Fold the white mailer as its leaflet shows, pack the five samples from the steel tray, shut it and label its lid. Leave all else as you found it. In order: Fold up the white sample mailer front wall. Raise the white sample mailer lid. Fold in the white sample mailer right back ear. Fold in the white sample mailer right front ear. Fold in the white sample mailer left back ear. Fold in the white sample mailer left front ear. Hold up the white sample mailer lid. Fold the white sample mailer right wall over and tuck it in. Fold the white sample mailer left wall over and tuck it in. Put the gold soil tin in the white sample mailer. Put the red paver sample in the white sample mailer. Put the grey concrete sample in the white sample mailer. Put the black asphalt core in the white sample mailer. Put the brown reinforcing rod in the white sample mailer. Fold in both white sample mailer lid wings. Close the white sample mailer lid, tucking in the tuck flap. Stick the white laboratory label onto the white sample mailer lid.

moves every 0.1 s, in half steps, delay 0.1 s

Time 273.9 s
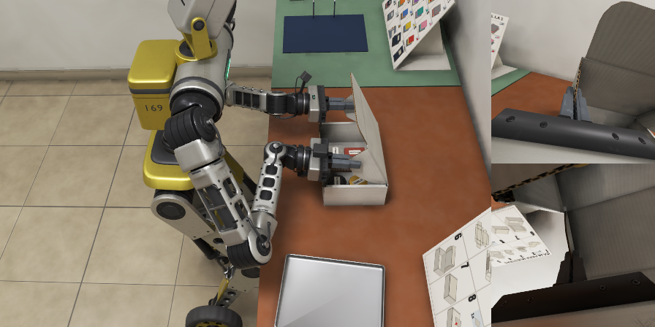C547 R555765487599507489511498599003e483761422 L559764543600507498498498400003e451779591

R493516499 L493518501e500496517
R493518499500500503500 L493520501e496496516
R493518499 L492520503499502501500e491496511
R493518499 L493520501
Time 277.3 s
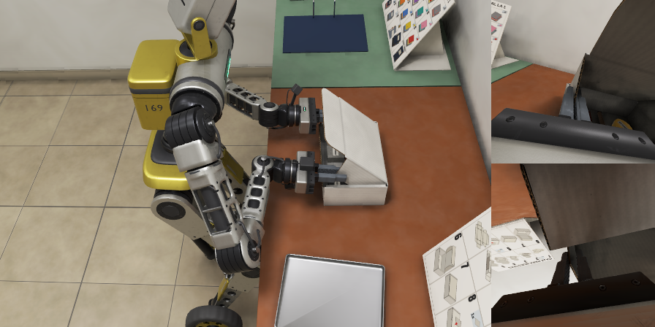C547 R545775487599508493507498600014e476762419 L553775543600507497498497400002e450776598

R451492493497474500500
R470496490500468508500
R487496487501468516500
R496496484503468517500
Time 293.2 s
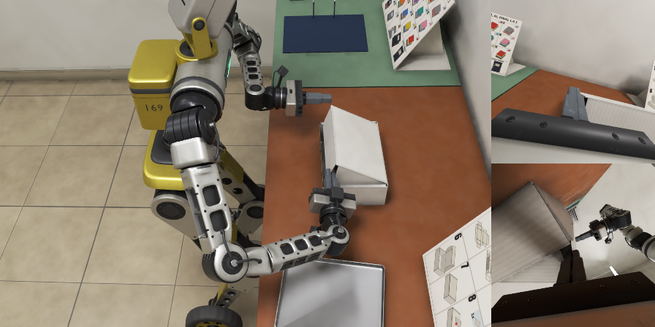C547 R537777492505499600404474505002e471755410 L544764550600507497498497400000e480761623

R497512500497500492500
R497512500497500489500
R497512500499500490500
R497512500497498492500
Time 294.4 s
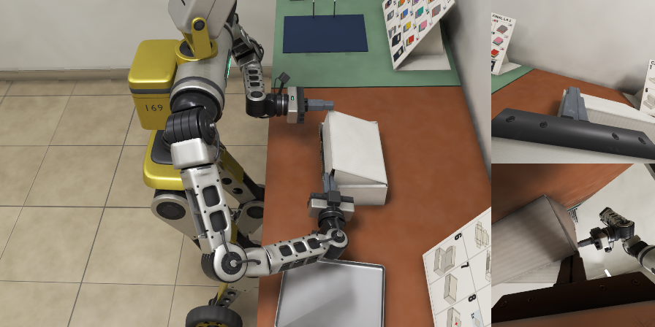C547 R536780492505499600402481504002e470756411 L545764540600507498498497400000e482769612

L502504451e516522448
L502502470
L501500490
hold
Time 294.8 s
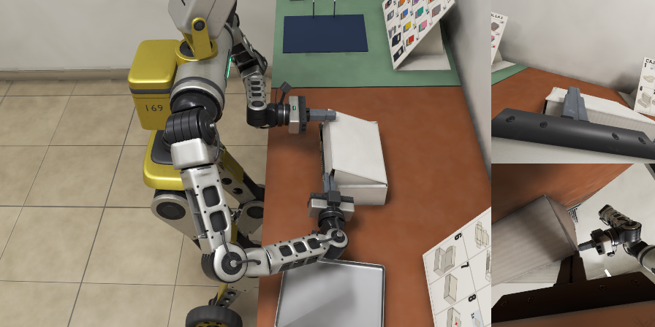C547 R536780492505499600402480504002e470756411 L545764533600507498498497400000e484772605

hold
L500502500
L500506500
L501508499
L500508497
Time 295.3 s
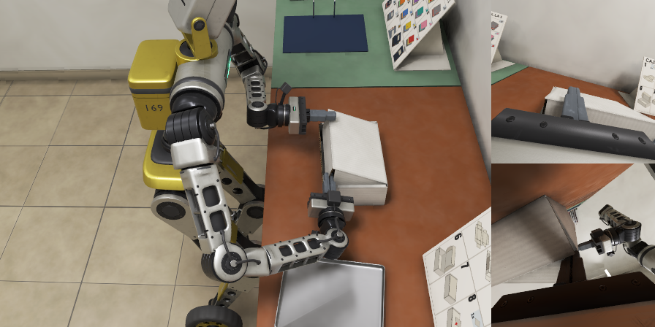C547 R536780492505499600402480504002e470756411 L545765532600507497498497400000e484772605

L500508497499498499500
L500508497
R500500500500500500500 L500500500501500501500
hold
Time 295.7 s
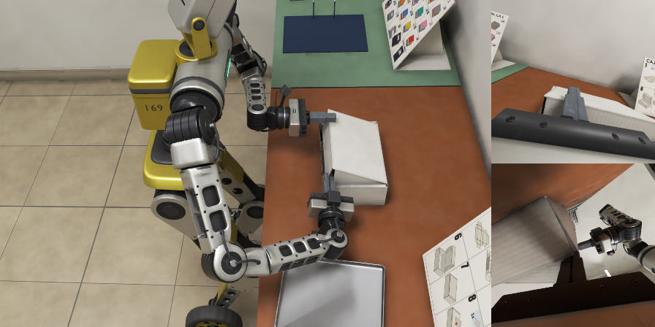C547 R536780492505499600402480504002e470756411 L545766532600507498498497400000e484772604

hold
hold
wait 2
R497498500501500507500
R493498501500500514500
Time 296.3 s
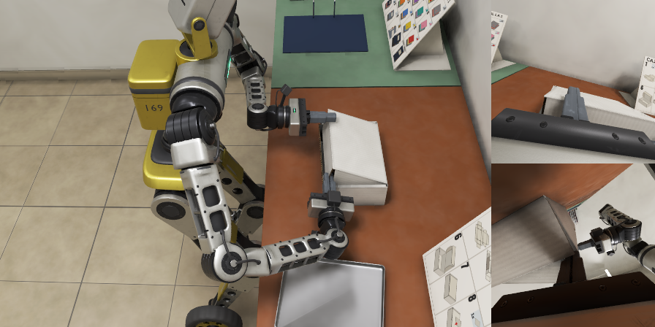C547 R536780492504499600403478504002e470756411 L545766532600507498498497400000e484772604

R494498500500500511500
R497500500500500503515
R499500501500500500507
hold
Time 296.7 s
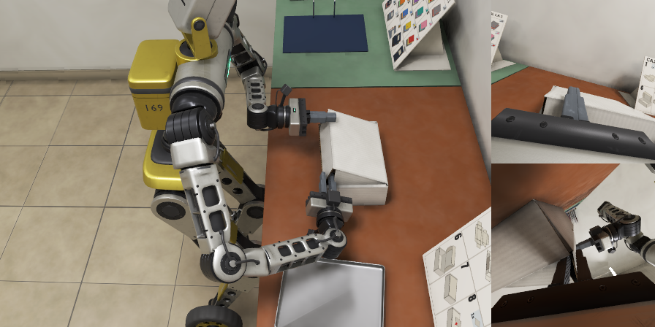C547 R535780492505499600404473504012e470756411 L545766532600507498498497400000e484772604

hold
R500500497
R500500486
R500500472
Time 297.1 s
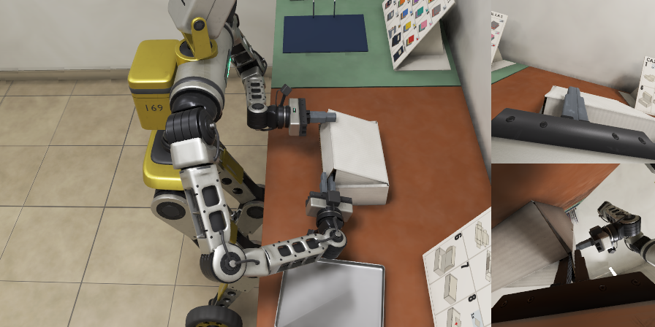C547 R535780490505500600404473504008e470755410 L545766532600507498498497400000e484772604

R497498458
R497496449
R497492446
R497486449
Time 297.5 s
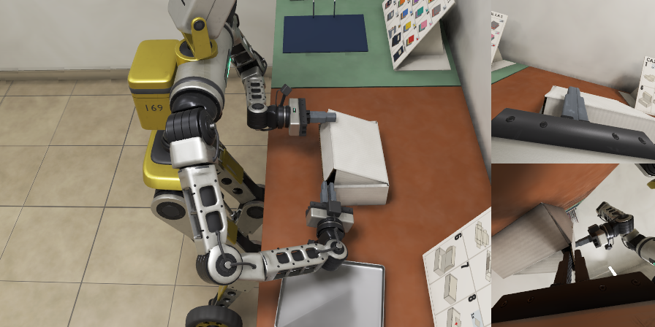C547 R534779480505500600404473504008e467752407 L545766532600507498498497400000e484772604

R499490467
hold
hold
hold
L499502501497500500500
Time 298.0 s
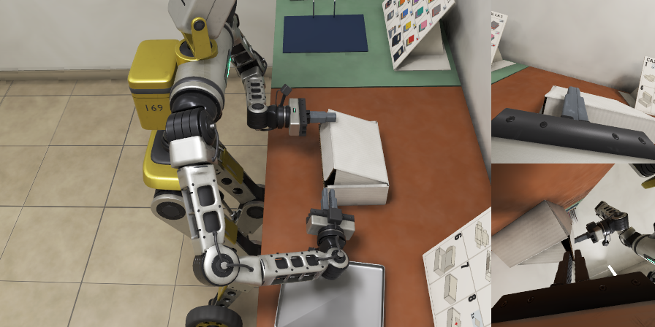C547 R534777476505500600404473504008e467750406 L545766532600507498498497400000e484772604

L497508500
L496512501
L494514500
L494514500
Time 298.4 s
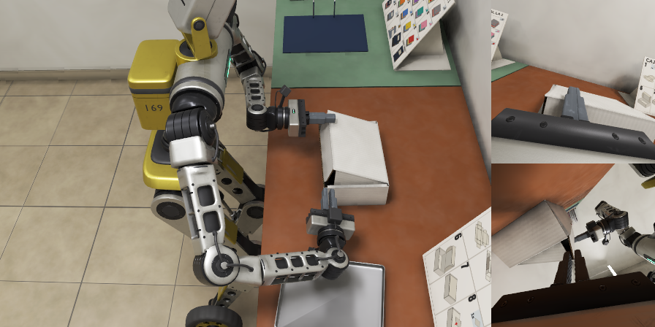C547 R534778476505500600404473504008e467750406 L544768532600507498498496400000e483772605

L494514500
L494514500
L496514501
L497514500
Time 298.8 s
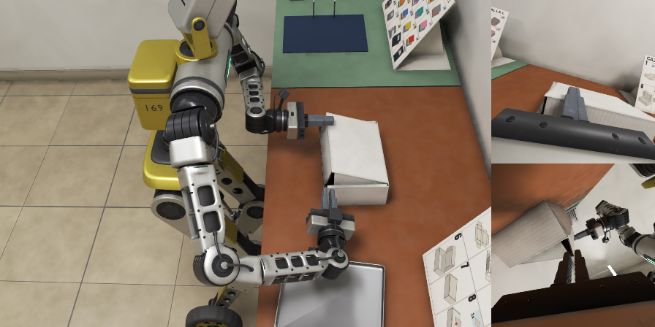C547 R534777476505500600404473504008e467750406 L543770532600507498498496400000e482773605

L497514500
L497514500
L497512500
L497512500
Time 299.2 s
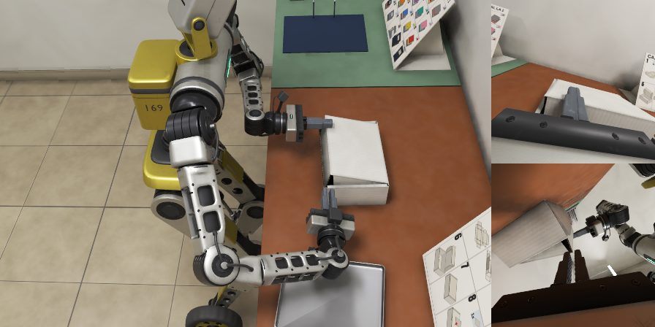C547 R534777476505500600404473504008e467750406 L543772532600507498498496400000e481773605

L497512500
L497514500
L500514500
L500512500
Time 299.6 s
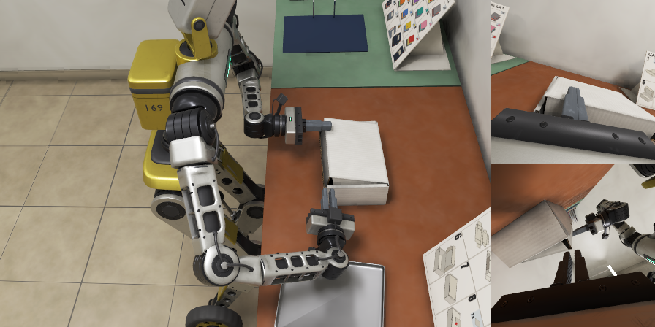C547 R534777476505500600404473504008e467750406 L542775532600507498498496400000e480773605

L499512501
L499512501
L499512501
L500512500
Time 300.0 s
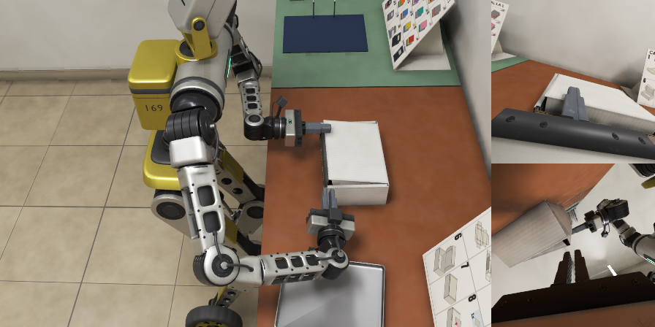C547 R534777476505500600404473504008e467750406 L542777532600507498498496400000e479773605

L500514500
L500512500
L500512500e504498501
L500512500e507498501
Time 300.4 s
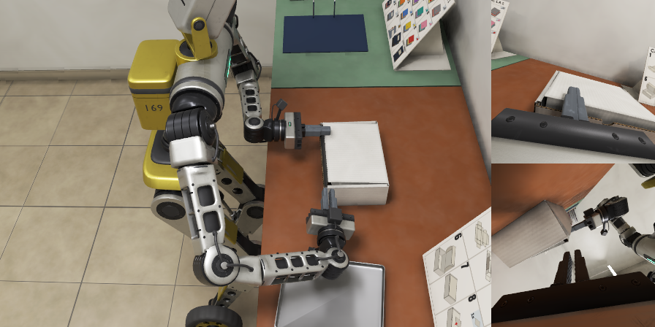C547 R534777476505500600404473504008e467750406 L542780532600507498498496400000e479773605

L500512500
L500512500
L500514500
L500514500
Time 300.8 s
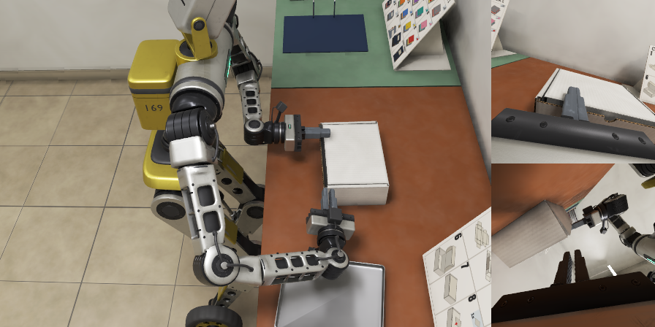C547 R534777476505500600404473504008e467750406 L542782532600507498498496400000e480773605

L500510500
L500510500
hold
hold
L501500499501502504500
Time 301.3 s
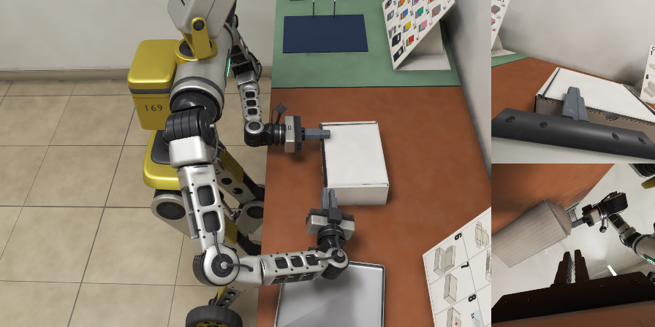C547 R534777476505500600404473504008e467750406 L542783532600506498498496400000e479773605

L504488499503504506500
L510474496504514504500
L513466496507522501500
L508476497504518501500
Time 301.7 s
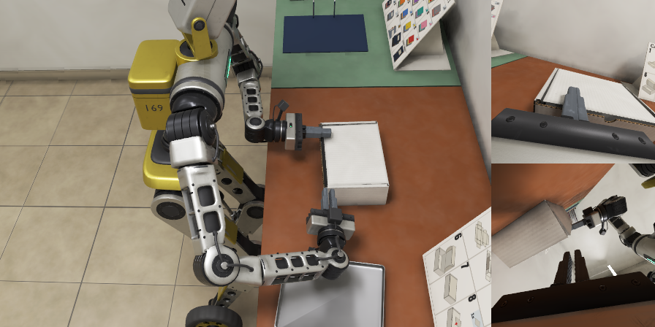C547 R534777476505499600404473504008e467750406 L543779532599509491491499400000e482770610

hold
hold
hold
R493492467507508507500 L513496496503514503500
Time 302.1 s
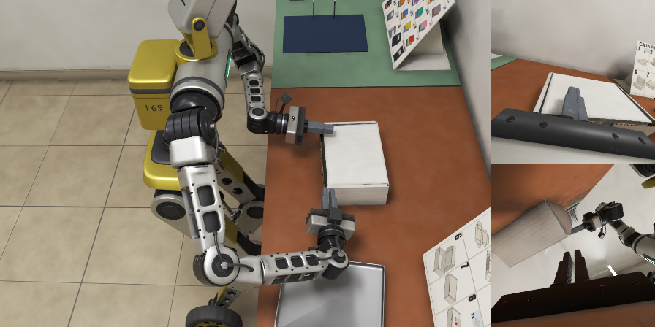C547 R534777476505500600404473504008e467750406 L544777532598510486486500401000e482769611

R489484435511516514500 L527492490504530507500
R485480422514518517500 L531488489504536510500
R486478424514518517504 L528488489503536511500e539446548
R488478425514518517500 L528488489504534510500
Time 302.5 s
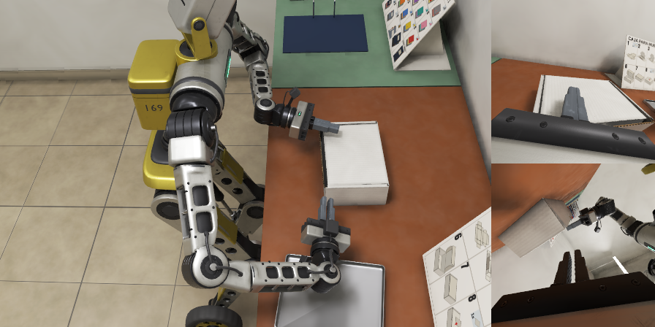C547 R532774463516492598408463512008e458744400 L549775530593516466466501406000e489760621

R488478425515518518500 L528488489506534511500
R483484429515518518500 L526490489507536513500
R479492431515520518500e475458483 L521490490508534511500
R476496433515520518500 L518494490511532511500
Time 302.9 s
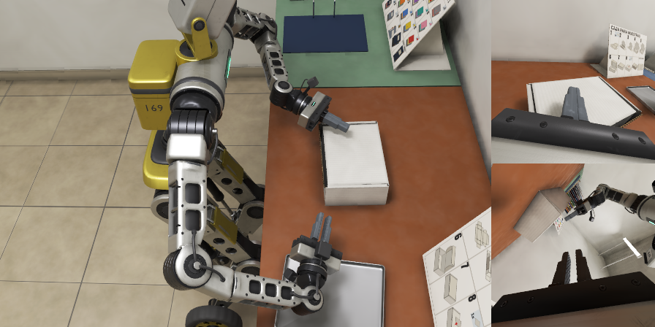C547 R528770447531485594416449520012e452735396 L555773527579525444442501418000e497748628

R476498439514520517505 L516496487514532511500e552426516
R480500452511516514500 L510496487513526510500e566412507
R486502463510512510500 L509496494510518507500e566404499
R487500467510510510500 L508498497508516506500e557408492
